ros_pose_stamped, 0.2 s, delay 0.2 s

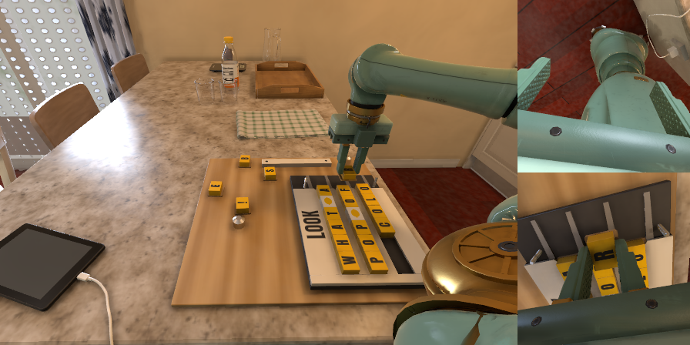R 343 -538 77, 0 2 -100, -70 -71 -2, 26. L 320 189 315, 0 0 -100, 0 -100 0, 110. Base. Head -45 36. Camera 154 -62 405, 57 -57 -59, -71 -71 0
right_pose: {position: {x: 0.3426, y: -0.5384, z: 0.0767}, orientation: {x: -0.925, y: 0.379, z: 0.002, w: 0.010}}
right_gripper: {position: 0.0259}
left_pose: {position: {x: 0.3199, y: 0.1889, z: 0.3150}, orientation: {x: -1.000, y: 0.000, z: 0.001, w: 0.000}}
left_gripper: {position: 0.1100}
base: {forward: 0.0000, left: 0.0000, turn_left: 0.000}
head: {pan: -0.785, tilt: 0.628}

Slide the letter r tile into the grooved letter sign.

right_pose: {position: {x: 0.3355, y: -0.5783, z: 0.0621}, orientation: {x: -0.927, y: 0.375, z: 0.000, w: 0.004}}
right_gripper: {position: 0.0000}
left_pose: {position: {x: 0.3202, y: 0.1888, z: 0.3148}, orientation: {x: -1.000, y: 0.000, z: 0.001, w: 0.001}}
base: {forward: 0.0001, left: -0.0002, turn_left: 0.000}
